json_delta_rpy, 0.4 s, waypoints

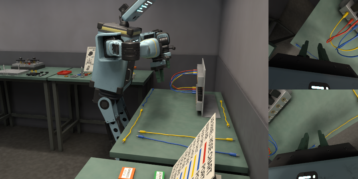R 331 -253 222, 19 -9 -98, -43 -90 0, 32. L 333 252 224, 18 10 -98, 44 -90 -1, 32. Base. Camera 494 -1781 577, -21 94 -26, 98 21 -1

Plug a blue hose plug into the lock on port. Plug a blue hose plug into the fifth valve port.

{"right": {"position": {"x": -0.3, "y": -0.2, "z": 0.0}, "rotation": {"roll": 0.4, "pitch": -0.2, "yaw": 0.2}}, "left": {"position": {"x": 0.7, "y": 0.3, "z": 0.5}, "rotation": {"roll": 0.1, "pitch": -0.3, "yaw": 0.0}}, "base": {"forward": -41.1, "left": -31.0, "turn_left": -0.5}}
